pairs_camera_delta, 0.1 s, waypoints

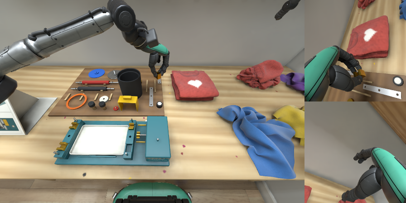R 326 -267 258, 9 18 98, 15 -97 17, 86, tips 15 -4 125, 24 97 126, 6 97 126, -10 40 66, -21 39 59. L 25 -119 417, 1 62 78, -83 45 -34, 10, tips 16 -33 124, 24 -58 125, 6 -59 125, -10 -43 56, -22 -42 51. Base. Head 0 34. Camera 375, 0 -65 -76

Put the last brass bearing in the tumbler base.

R: position x=+0 y=-1 z=+0 rotation rx=-0.1 ry=-0.2 rz=-0.2 grip=+1 thumb thumb_x=+0 thumb_y=+0 thumb_z=+0 middle middle_x=+0 middle_y=+0 middle_z=+0 ring ring_x=+0 ring_y=+0 ring_z=+0 little little_x=+1 little_y=+0 little_z=-1 | L: position x=+20 y=+30 z=-26 rotation rx=-0.5 ry=+5.4 rz=+7.5 grip=-10 thumb thumb_x=+1 thumb_y=-11 thumb_z=-3 index index_x=-1 index_y=+5 index_z=-2 middle middle_x=-1 middle_y=+4 middle_z=-2 ring ring_x=+0 ring_y=+0 ring_z=+0 little little_x=+1 little_y=+1 little_z=+1 | base forward=+0 left=+0 turn_left=+0.0
